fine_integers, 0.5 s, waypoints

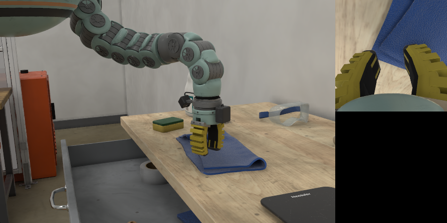R 198 -398 957, -1 0 -100, 96 -28 -1, 32. Camera -608 -718 1233, 86 46 -21, 46 -89 -3
19755,-39771,95689,-25119,-18816,67,3183

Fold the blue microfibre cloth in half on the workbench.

19553,-40349,92134,-25131,-18814,84,3031
